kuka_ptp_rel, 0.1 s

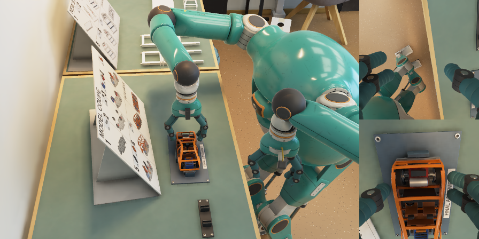R joints 125 46 -78 107 -77 85 106, 432 4 53, 1 6 -100, -96 29 1, 67, tips 0 -43 146, 12 41 147, -12 42 146. L joints 122 110 -62 128 -57 104 21, 334 327 171, -1 0 -100, 85 -53 0, 64, tips 0 39 146, 12 -46 147, -12 -38 147. Torso joints 375. Base. Camera 827 895 1002, -28 -68 -67, -93 38 1

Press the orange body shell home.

R: GRIP(72.3)
L: GRIP(63.9)
